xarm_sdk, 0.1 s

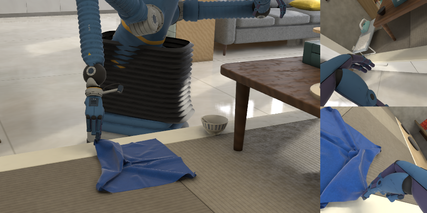R 246 -1039 68, -2 4 -100, 37 -93 -5, 0, tips 16 31 144, 15 45 143, 6 36 76, -9 34 61. L 703 -28 426, 0 0 -100, -100 0 0, 116, tips 15 27 139, 23 -111 142, 6 -111 142, -10 -112 137. Camera 992 -2520 749, -31 90 -32, 94 33 2
right.set_servo_cartesian([245.8, -1038.9, 67.6, -177.4, 0.1, 22.0])
right.set_gripper_position(0)
right.move_thumb(16.1, 30.8, 144.1)
right.move_index(14.9, 45.0, 143.0)
right.move_middle(6.2, 36.3, 75.9)
right.move_ring(-8.6, 33.6, 61.2)
left.set_servo_cartesian([703.0, -27.8, 426.2, 179.9, -0.1, -90.0])
left.set_gripper_position(850)
left.move_thumb(15.2, 26.8, 138.8)
left.move_index(23.0, -110.9, 142.2)
left.move_middle(6.0, -110.9, 142.1)
left.move_ring(-10.5, -111.6, 137.4)

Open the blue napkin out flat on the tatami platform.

right.set_servo_cartesian([234.9, -1047.5, 65.1, -177.8, 0.0, 23.5])
right.move_thumb(15.0, 37.8, 143.9)
right.move_index(15.8, 38.6, 140.2)
right.move_middle(7.2, 36.3, 72.0)
right.move_ring(-8.6, 33.6, 61.1)
left.set_servo_cartesian([702.9, -27.9, 426.5, 179.9, -0.1, -90.0])
